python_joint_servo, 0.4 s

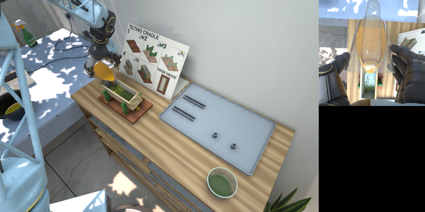R joints 23 25 4 105 26 40 16, 739 -149 214, 30 22 -93, 59 -81 0, 109, tips 0 -71 176, 30 56 178, 0 62 178, -30 59 177. Torso joints 516. Base. Camera -10 -266 756, 62 -13 -78, -25 -97 -4
arm.servo_j([0.400, 0.433, 0.075, 1.829, 0.445, 0.706, 0.285])
arm.gripper.move(0.109)
arm.move_thumb(0.000, -0.071, 0.176)
arm.move_index(0.030, 0.056, 0.178)
arm.move_middle(0.000, 0.062, 0.178)
arm.move_ring(-0.030, 0.059, 0.177)
torso.move(0.516)
base.move(0.000, 0.000, 0.000)

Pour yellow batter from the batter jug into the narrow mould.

arm.servo_j([0.404, 0.431, 0.078, 1.831, 0.451, 0.705, 0.279])
arm.gripper.move(0.094)
arm.move_thumb(0.000, -0.048, 0.177)
arm.move_index(0.030, 0.044, 0.177)
arm.move_middle(0.000, 0.052, 0.178)
arm.move_ring(-0.030, 0.047, 0.177)
